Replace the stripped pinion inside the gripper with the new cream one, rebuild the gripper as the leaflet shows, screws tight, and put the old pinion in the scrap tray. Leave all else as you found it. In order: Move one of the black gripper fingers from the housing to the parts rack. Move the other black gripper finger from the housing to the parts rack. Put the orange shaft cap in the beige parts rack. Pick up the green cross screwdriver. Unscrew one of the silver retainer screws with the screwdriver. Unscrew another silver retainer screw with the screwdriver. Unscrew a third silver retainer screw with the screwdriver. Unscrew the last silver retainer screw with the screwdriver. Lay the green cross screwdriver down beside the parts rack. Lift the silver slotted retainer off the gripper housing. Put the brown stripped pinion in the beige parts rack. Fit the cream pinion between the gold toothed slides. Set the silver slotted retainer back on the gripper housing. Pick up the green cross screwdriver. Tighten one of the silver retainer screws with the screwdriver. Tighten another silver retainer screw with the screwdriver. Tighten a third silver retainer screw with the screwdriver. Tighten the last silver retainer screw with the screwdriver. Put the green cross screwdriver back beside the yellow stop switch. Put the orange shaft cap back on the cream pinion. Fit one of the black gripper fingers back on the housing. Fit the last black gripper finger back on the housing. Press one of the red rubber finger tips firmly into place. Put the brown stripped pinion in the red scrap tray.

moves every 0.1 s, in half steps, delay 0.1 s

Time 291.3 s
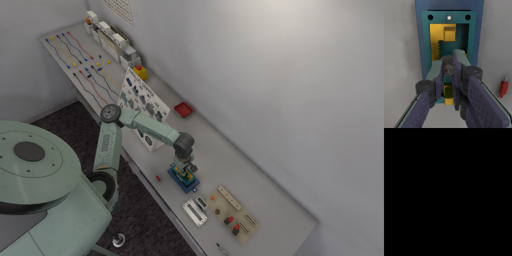C554 R497754369500600500424500435010e416700410

hold
hold
hold
R500500500500500500516
hold
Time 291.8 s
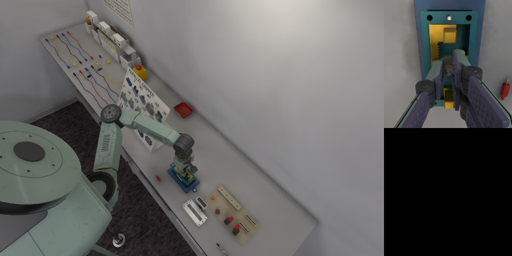C554 R497755369500600500424500435010e416701410

hold
hold
hold
hold
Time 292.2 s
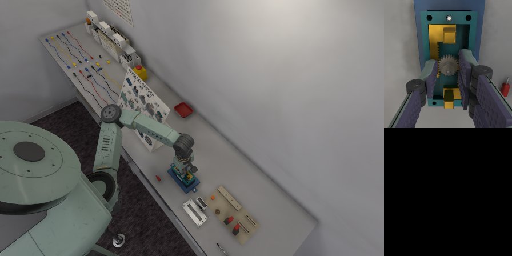C554 R497755369500600500424500435026e416700410

hold
hold
R500480500
R500458500
R502452497
